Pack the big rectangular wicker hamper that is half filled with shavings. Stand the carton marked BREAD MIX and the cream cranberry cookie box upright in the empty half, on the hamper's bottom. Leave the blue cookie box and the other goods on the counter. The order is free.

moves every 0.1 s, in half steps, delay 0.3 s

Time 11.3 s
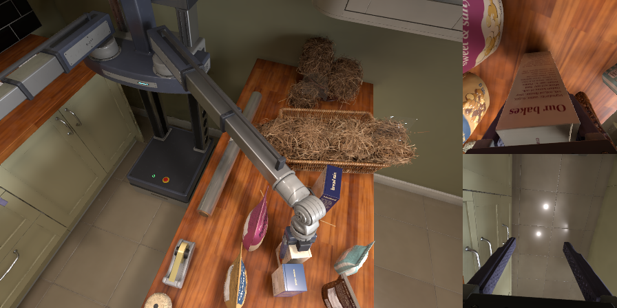C555 R296707341500600500595500468080e304644365 L556706296502598478600500510057e541644331

L499496502500500500497
hold
R499496502 L497494501
R499488502e500490500 L497486501e497490501
R499476502e500478500 L499474502e497478501
R497464501e500468500 L499462502e499468502
R497456501e500460500 L499452504e499460504
R497446501e500456500 L497444503e498456506
R499440502e500454500 L497436503e497454508
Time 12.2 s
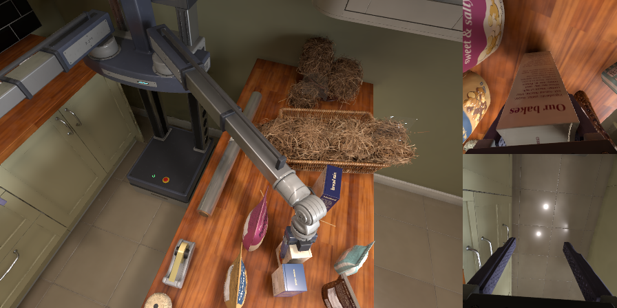C555 R296705341500600500595500468080e304642365 L556704296502598478600500510057e541642331

R499440504e500454500 L499436502e498454506
R499438504e499454502 L499436502e499454504
R497440501e500454500 L499438502e499454502
R497442501e500456500 L497440501e497456501
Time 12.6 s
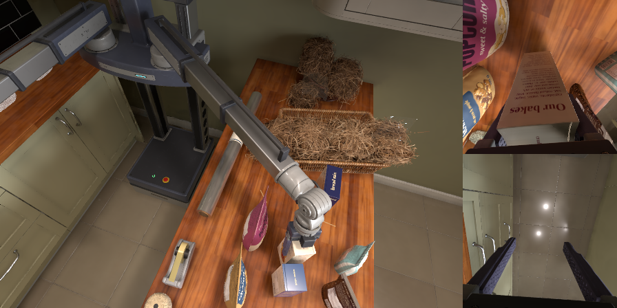C555 R296695341500600500595500468080e304633365 L556694296502597477600500510057e541633331

R499438502e500456500 L497438501e497456503
R499438504e500454500 L497436503e497454503
R499440502e500456500 L499438504e499456504
R497440501e500456500 L499438502e499456502
